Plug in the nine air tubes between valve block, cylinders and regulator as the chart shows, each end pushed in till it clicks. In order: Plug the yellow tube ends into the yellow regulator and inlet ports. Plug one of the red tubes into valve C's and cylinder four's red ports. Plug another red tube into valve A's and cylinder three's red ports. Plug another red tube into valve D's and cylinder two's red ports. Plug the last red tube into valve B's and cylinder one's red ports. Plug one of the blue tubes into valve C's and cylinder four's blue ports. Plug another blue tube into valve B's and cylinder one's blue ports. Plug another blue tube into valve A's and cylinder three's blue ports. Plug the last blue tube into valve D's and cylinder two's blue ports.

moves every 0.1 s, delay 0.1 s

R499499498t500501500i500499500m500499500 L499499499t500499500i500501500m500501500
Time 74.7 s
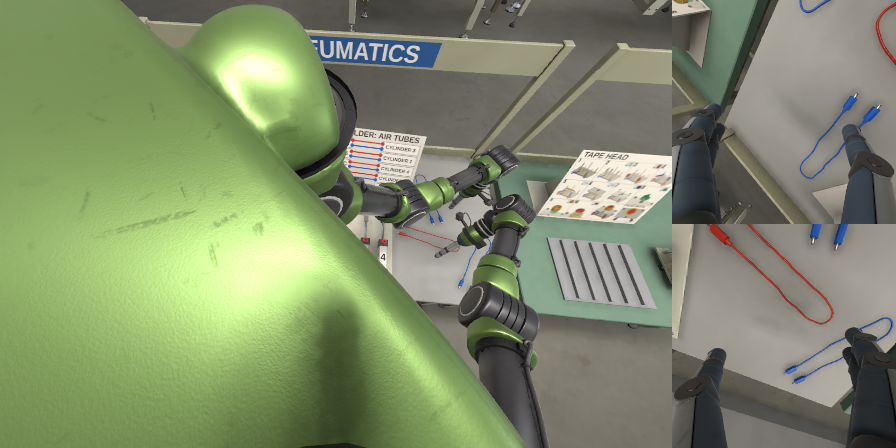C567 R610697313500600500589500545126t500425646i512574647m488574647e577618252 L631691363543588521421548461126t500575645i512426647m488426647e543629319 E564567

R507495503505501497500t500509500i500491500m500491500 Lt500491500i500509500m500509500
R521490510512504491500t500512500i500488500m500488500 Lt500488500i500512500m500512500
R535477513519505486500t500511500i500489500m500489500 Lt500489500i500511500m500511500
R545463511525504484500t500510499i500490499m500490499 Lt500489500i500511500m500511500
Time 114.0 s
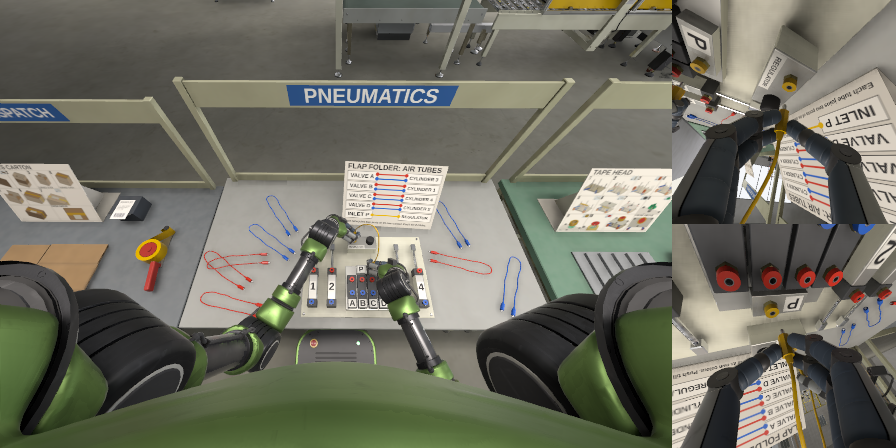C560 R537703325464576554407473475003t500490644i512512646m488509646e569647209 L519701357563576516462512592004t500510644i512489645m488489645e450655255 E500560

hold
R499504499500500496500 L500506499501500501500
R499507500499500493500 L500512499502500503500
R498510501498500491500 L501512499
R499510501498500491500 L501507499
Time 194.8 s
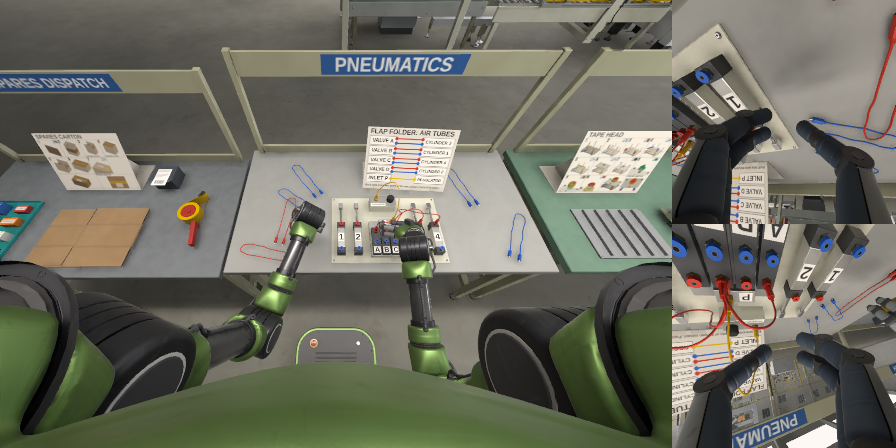C560 R547682356461566564409484461027t500478645i512522646m488521647e556653227 L475702366522595524412508547027t500522646i512479646m488479646e451654262 E500560

R418507499499475499500 L427515497490482510500
R419509498499475499500 L428517497489482509500
R420510498499476499500 L430520497488482509500
R422511498499478499500 L434524497486484508500
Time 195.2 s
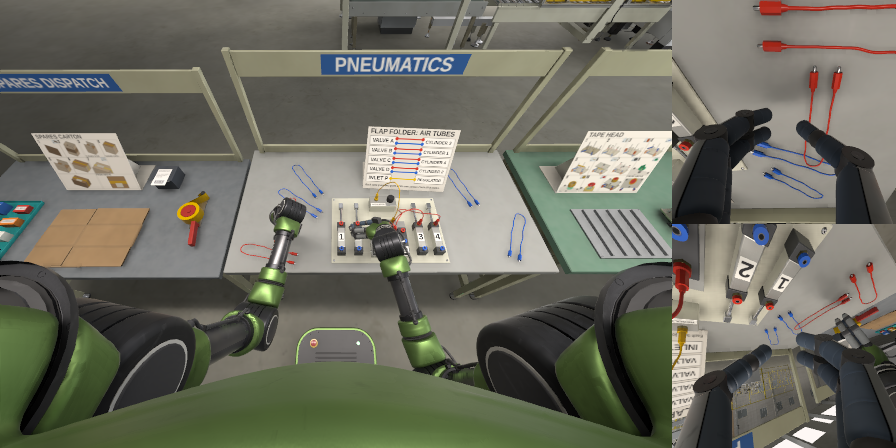C560 R518684355446568549424485437027t500478645i512522646m488521647e560654233 L449708364507599515404503526027t500522646i512479646m488479646e449653265 E500560

R433509499498482500500 L450527497488488506500
R447507499498487500500 L467527498490492503500
R467504499499492500500 L484520499494496502500
R482502498500495500500 L493511499497498501500
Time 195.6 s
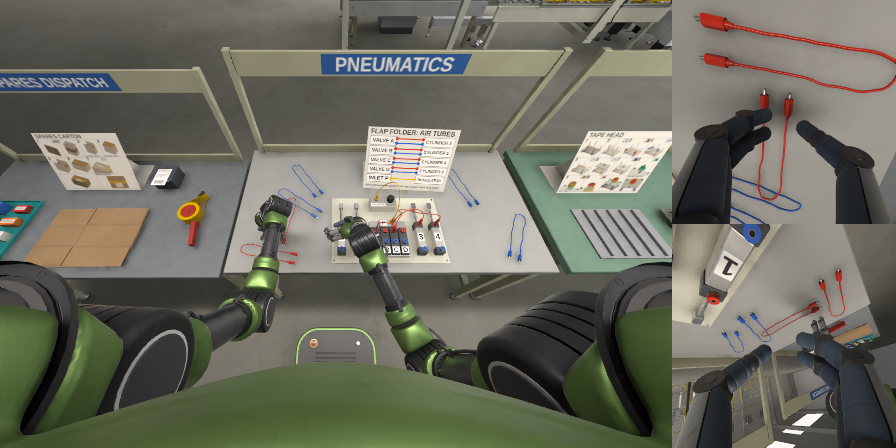C560 R496688354438570536438484423027t500478645i512522646m488521647e558655242 L433718363500600501401500513027t500522646i512479646m488479646e447651273 E500560

hold
hold
hold
R500500500
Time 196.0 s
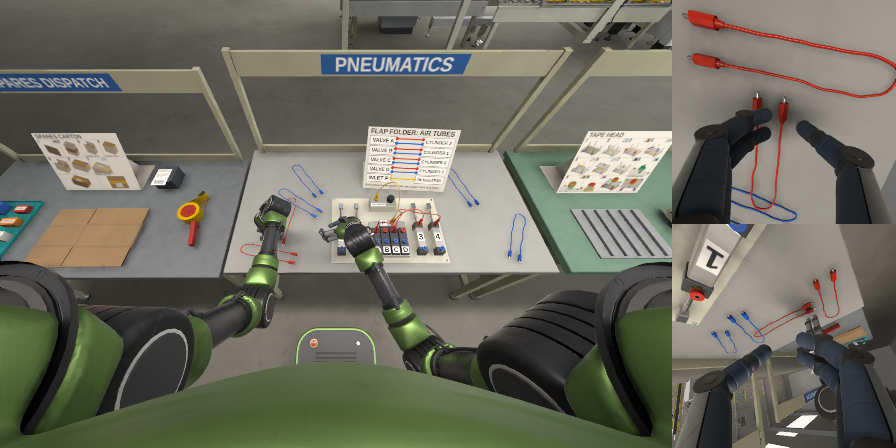C560 R493688354437569534440484421027t500478645i512522646m488521647e557655244 L431719363499600499401500511027t500522646i512479646m488479646e447650276 E500560

hold
hold
hold
R501499499 L501499499
R502500499
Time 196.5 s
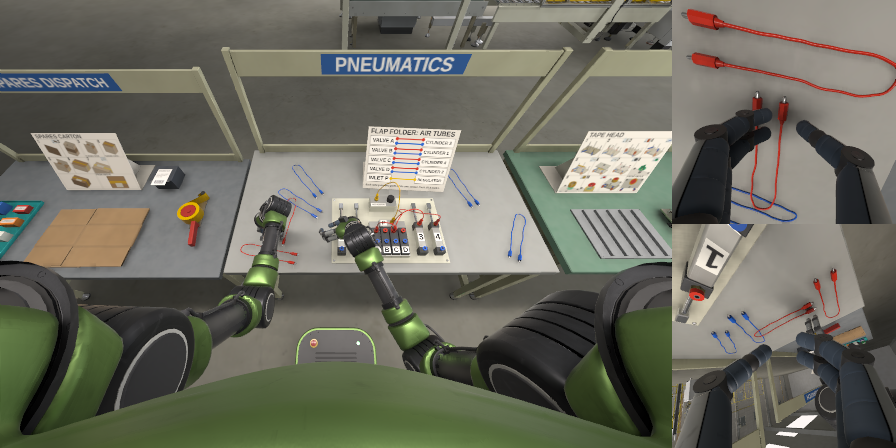C560 R493688354437569534440484421027t500478645i512522646m488521647e557655244 L432719363499600499401500511027t500522646i512479646m488479646e447650276 E500560

hold
R501500499 L501500499
hold
hold
hold
